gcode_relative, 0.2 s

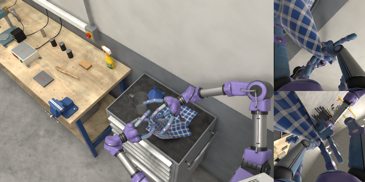R 642 -241 279, 47 83 -29, 13 26 96, 0, tips 0 -10 179, 116 0 177, 2 8 181, -115 0 177. L 643 -215 238, -40 -91 -6, 92 -40 0, 29, tips 0 23 179, 144 0 159, 0 -26 179, -146 0 157. Camera 166 390 1640, 40 -43 -81, -80 -60 -7

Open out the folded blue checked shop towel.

T2 G91 G1 X0.0 Y0.0 Z0.0 A0.0 B0.0 C0.0 S21.0
T2 M100 (thumb) 0.0 -4.2 0.0
T2 M100 (middle) 0.0 2.7 0.0
